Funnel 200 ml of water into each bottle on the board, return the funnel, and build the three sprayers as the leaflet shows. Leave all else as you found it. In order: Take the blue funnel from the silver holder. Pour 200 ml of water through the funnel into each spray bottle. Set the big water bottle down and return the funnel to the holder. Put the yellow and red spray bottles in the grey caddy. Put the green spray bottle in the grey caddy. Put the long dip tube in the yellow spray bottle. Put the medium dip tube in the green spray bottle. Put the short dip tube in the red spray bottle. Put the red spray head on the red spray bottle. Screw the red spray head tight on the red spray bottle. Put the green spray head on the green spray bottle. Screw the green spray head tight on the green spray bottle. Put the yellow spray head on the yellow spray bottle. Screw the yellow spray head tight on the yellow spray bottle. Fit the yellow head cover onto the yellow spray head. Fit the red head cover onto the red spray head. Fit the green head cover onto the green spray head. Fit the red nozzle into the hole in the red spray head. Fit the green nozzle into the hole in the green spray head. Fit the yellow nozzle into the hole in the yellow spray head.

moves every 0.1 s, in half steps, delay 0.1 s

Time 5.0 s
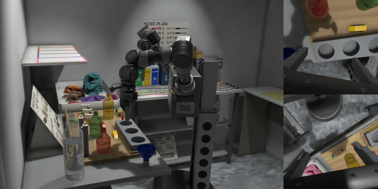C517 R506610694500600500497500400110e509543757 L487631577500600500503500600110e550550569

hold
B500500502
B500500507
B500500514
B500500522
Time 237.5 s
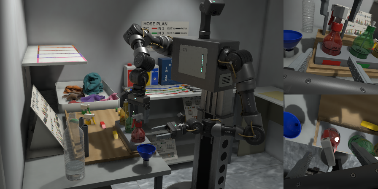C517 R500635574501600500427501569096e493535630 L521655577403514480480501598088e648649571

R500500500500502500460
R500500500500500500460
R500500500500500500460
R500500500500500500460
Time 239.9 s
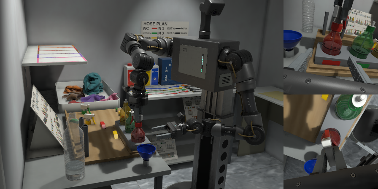C517 R500635574500600500558500581018e487546631 L521655577403513480480501598088e648649571

R501512502502566499500
R501512502502566499500
R501512502502566499500
R501514502502566499500
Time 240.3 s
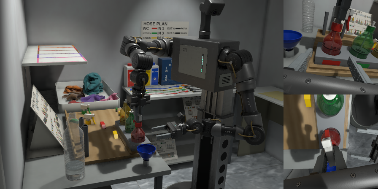C517 R500635574500600500591500542018e486551631 L521655577403513480480501598088e648649571

R501512502501568497500
R501512502501568497500
R501512502501566497500
R501514502502566499500
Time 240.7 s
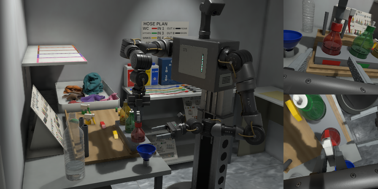C517 R500635574500600500600500502018e486554631 L521655577403513480480501598088e648649571

R501514502502566499500
R501512502501566497500
R501512502501566497500
R501512502501554497500
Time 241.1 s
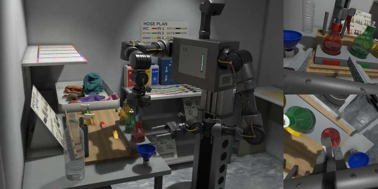C517 R500635574500600500591500458018e485557631 L521655577403513480480501598088e648649571

hold
hold
hold
R501506502502502499540e498492501 L496500499
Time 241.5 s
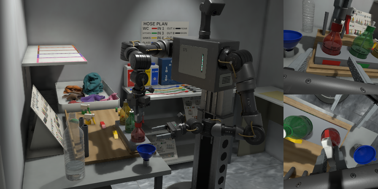C517 R500635574500600500582500442018e485557631 L521655577403513480480501598088e648649571

R501502502500494500540e501478502 L491500499
R500500500499456498540e504450501 L487500498e487500500
R498494501499416498540e510432499 L482500498
R499492503500394500540e514438497 L476500498
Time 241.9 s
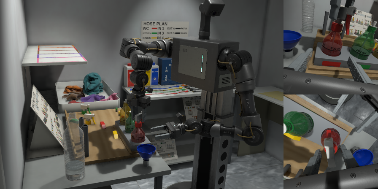C517 R500635574501600500595499468063e487548631 L518655577403514480480501598088e645649571

R501496504500390500535e512460498 L471502497
R500494500499388498500e508474499 L466502495
R499494498499388498500 L463500492
R499496498500388500500 L464502494
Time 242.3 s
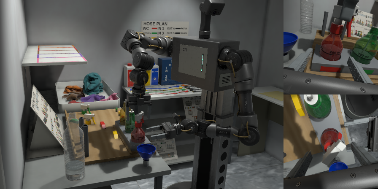C517 R500634575501600500594499535098e488543631 L513655576403513480480501598088e641650571

R501496497498390501500 L464502494
R502498499498390501500 L464502496
R500498500498388501500 L464500496
R498500501500388500500 L467500497502500499500
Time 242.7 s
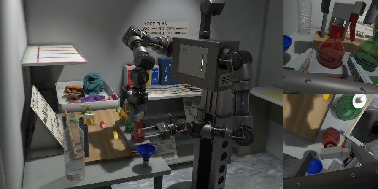C517 R500634574500600500542500591098e491538630 L505656575403513480480501598088e634651571

R500500500500388500500e508486497 L471500495
R503500501500390500500e502498499 L475502496
R500500500499390498500e499498503 L478502497
R500502500499388498500e499502503 L482504498
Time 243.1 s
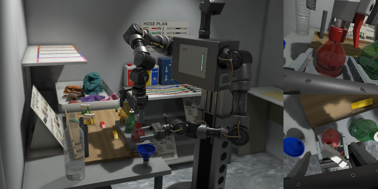C517 R500634574500600500466500594098e492535630 L500656574403514480480500598088e628651571

R500500500498394501500e503496501 L489500498
R501500502498432501500e502496499 L496502499
R500498500
R500500500500496500500
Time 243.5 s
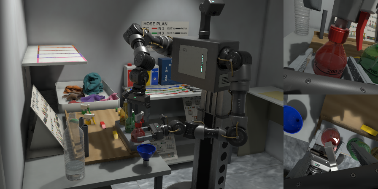C517 R500634574501600500419500558098e493534630 L497656574403514480480500598088e626652570

R500502500500500500460 L501502502499502498496
R500500500500500500460
R500500500500502500460 L500500500500500500500
R500500500500502500460 L500498500500500500496
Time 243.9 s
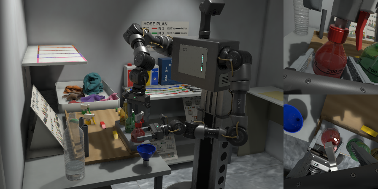C517 R500634574501600500418500558089e493534630 L497656574403514481481500598084e626652570

R500500500500500500460 L500498500500500500500
R500500500500500500460 L500500500500500500496
R500500500500500500460
R500500500500500500461 L500500500500500500496
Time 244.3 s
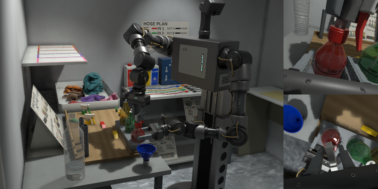C517 R500634574501600500419500558031e493534630 L497656574403514481480500598076e626652570

hold
L500498500500500500496
hold
L500500500
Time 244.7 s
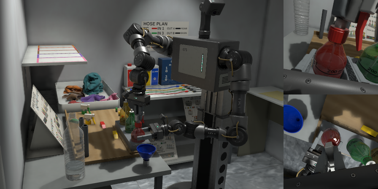C517 R500634574501600500419500558014e493534630 L497656574403514481481500598071e626652570

hold
L500500500500500500496
hold
hold
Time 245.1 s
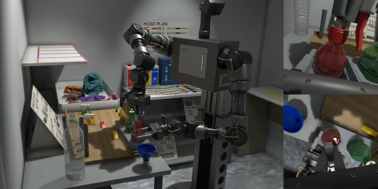C517 R500634574501600500419500558014e493534630 L497656574403514481481500598071e626652570

R501500502500512500500
R501502502500534500500
R501506502500550500500
R500508500500556500500
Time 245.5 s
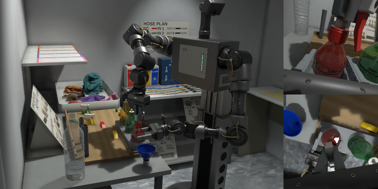C517 R500634574501600500428500569014e492535630 L497656574403514481481500598071e626652570

R500508500500558500500
R498508501502558499500
R499508503502558499500
R501506502500558500500
